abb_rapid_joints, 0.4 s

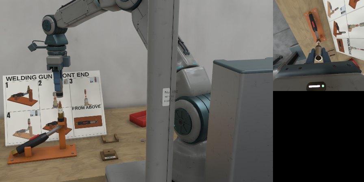R joints -20 36 22 78 -13 68 -33, 546 327 1071, 0 1 -100, 97 -25 0, 24. Torso joints 555. Base. Camera -571 330 1373, 93 -25 -28, -26 -97 1
MoveAbsJ [-20.1,36.2,21.7,78.2,-13.3,67.9,-32.7], vmax, fine, tool0;
g_MoveTo 23.9;
Set_torso [555.1];
Set_base [0.0,0.0,0.0];

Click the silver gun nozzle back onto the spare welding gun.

MoveAbsJ [-20.2,36.7,21.6,79.0,-13.5,66.6,-32.5], vmax, fine, tool0;
g_MoveTo 0.0;
